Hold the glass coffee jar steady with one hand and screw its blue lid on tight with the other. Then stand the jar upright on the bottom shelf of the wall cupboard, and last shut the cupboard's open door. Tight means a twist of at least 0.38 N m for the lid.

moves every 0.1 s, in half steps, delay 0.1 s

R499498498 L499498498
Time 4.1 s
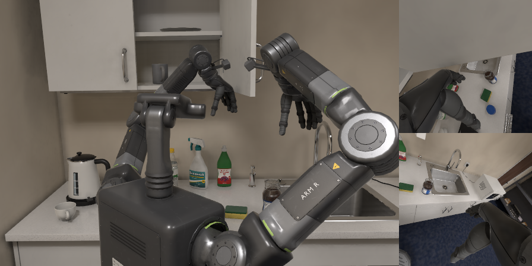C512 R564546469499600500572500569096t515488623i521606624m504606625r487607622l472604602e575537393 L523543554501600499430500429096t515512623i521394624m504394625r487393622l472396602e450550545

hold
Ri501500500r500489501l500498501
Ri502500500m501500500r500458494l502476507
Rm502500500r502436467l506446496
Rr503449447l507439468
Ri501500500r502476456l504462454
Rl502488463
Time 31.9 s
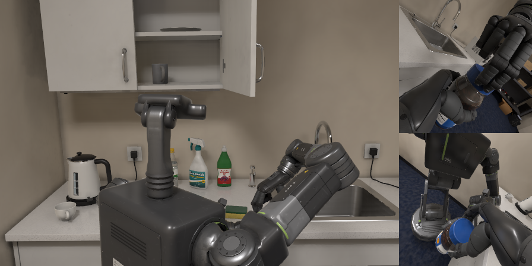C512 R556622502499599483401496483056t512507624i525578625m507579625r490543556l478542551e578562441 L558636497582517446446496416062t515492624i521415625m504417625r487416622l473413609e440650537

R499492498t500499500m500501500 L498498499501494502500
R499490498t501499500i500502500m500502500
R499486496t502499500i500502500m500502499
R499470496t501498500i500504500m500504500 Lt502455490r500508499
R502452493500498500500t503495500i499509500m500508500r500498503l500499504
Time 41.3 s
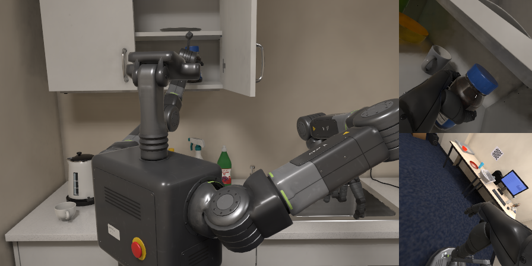C512 R591596455500600501540501409091t515494624i524600626m506600626r490540566l479539559e587532402 L496499652558518580581497442061t515492623i521415625m504417625r488417621l473413609e467548548

L498506494
L498504494
L499508496
L499494496
hold
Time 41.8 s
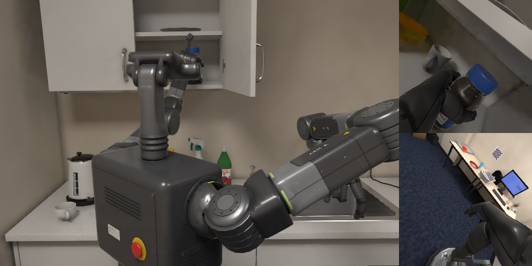C512 R591596455500600501540501409091t515494624i524600626m506600626r490540566l479539559e587532402 L497500651558518580581498442061t515492623i522415625m505417625r488416621l473413609e467551549

hold
hold
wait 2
L498498494t502472497i500516499m500511497r500505499
L498500494t500495500i500503500m500502500r500501500l500501500
L498498494t500501500i500499500m500499500r500499500l500499500
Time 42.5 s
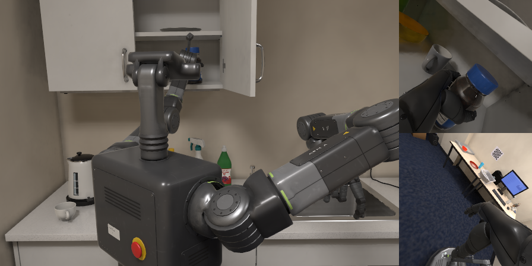C512 R591596455500600501540501409091t515494624i524600626m506600626r490540566l479539559e587532402 L496500652557519580581498442062t515492623i521415625m504417625r488416621l473413609e467550548

Lt500501500i500499500m500499500r500499500l501500500
Lt500501500i500499500m500498500r500498500l500498500
L499500496t500502500i500498500m500498500r500498500l500498500
L496500495t500506500i500493500m500493500r500492500l499493498
L493500490t500512500i500487500m500488500r500488500l499491497
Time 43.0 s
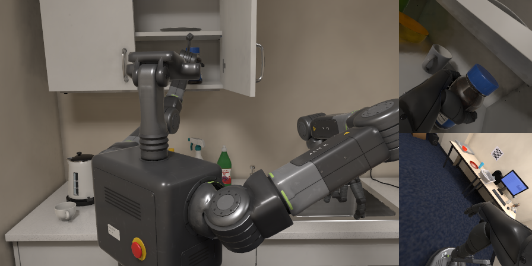C512 R591596455500600501540501409091t515494624i524600626m506600626r490540566l479539559e587532402 L497500651557519580581498442068t515496624i521412625m504414625r488414621l473410609e467550548

L482496476t501516499i500488500m500484500r500486500l499488495
L473492460t501513499i500492500m500486500r500487500l499490495
L464492436t500506499i500494499r500491500
L460492414t500501500
L471494396502500499500t500499500
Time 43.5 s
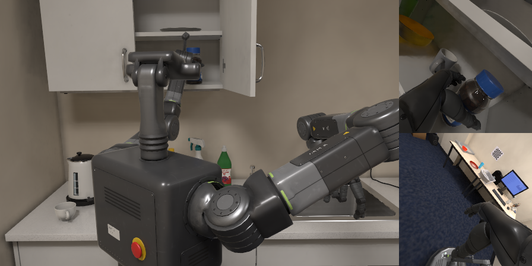C512 R591596455500600501540501409091t515494624i524600626m506600626r490540566l479539559e587532402 L491500644557519580582498442096t515513623i522396625m504395626r488395622l472397603e467558551

L486496385
Re500500500 L507512385507498504500e508560500
L524528393516494510500m500499500
L543548406523490514500
L556560416527488515500
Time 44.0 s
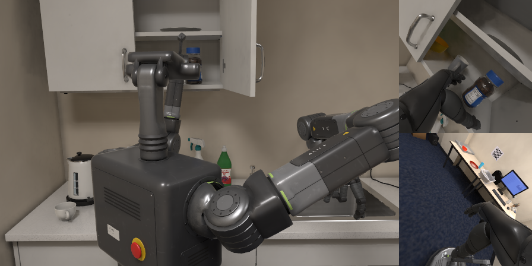C512 R591596455500600501540501409091t515494624i524600626m506600626r490540566l479539559e587532402 L489502616555515582583504444096t515512623i522394624m504394626r488393622l472397603e468575551

L564570422532488517500e495602483
L563570425534488517500e486594481
L562570423534488517500e483586478
L562568423534488517500e486576475
L565568424535488519500e488566474
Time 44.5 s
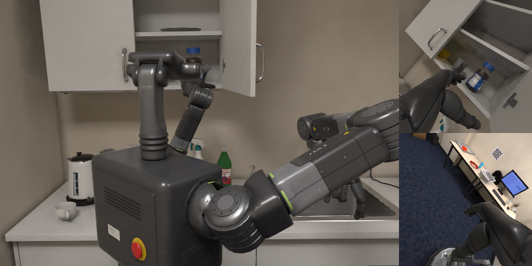C512 R591596455500600501540501409091t515494624i524600626m506600626r490540566l479539559e587532403 L505520596544498590586530459096t515512623i522394624m504393626r488393622l472397603e466599547

L565568426535486519500e491558476
L564566429534486517500e493548477
L567566432532488517500e497538478
L572560441533488519500e504526480
L578550454535488519500e516514485
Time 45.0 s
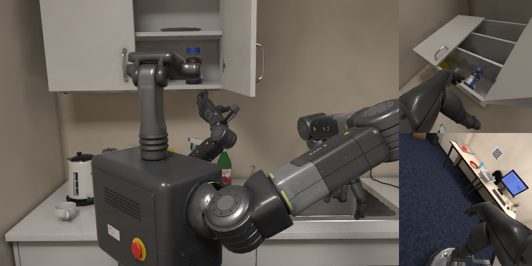C512 R591596455500600501540501409091t515494624i524600626m506600626r490540566l479539559e587532403 L521537578535477591583553481096t515512623i522394624m504393626r488393622l472397603e464613541

L588538467534488517500e532500488
L597528481534488517500
L603516496535488519500
L607508508533488519500
L603502515530488516500
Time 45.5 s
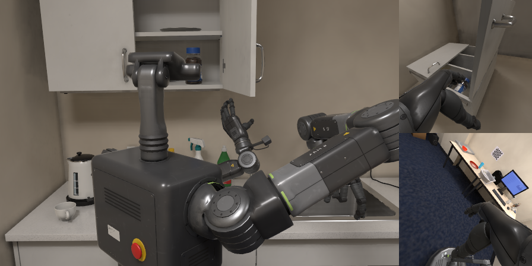C512 R591596455500600501540501409091t515494624i524600626m506600626r490540566l479539559e587533403 L545547571530455584574567510096t515512623i522394624m504393626r488393622l472397603e473612537

L597498517527490515500
L582478515525492513500
L568448511521492513500
L540428509513496509500
L512422505506498505500
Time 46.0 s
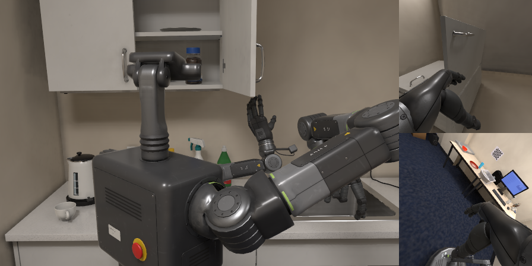C512 R591596455500600501540501409091t515494624i524600626m506600626r490540566l479539559e587532402 L569543575528439574563570534096t515512623i522394624m504393626r488393622l472397603e493596531

L493444504
L490470503
hold
hold
hold
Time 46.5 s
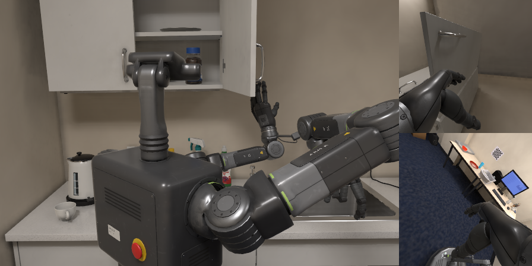C512 R591596455500600501540501409091t515494624i524600626m506600626r490540566l479539559e587532402 L571532576529438573561571536096t515512623i522394624m504393626r488393622l472397603e495590532

hold
hold
L494498500
L490500503
hold
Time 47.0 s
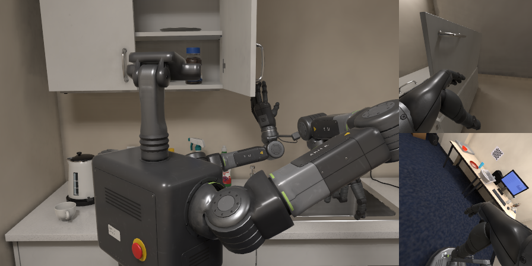C512 R591596455500600501540501409091t515494624i524600626m506600626r490540566l479539559e587532402 L571532576529438573561571536096t515512623i522394624m504393626r488393622l472397603e495590532

hold
hold
hold
L491496498
L472498496
L450498492
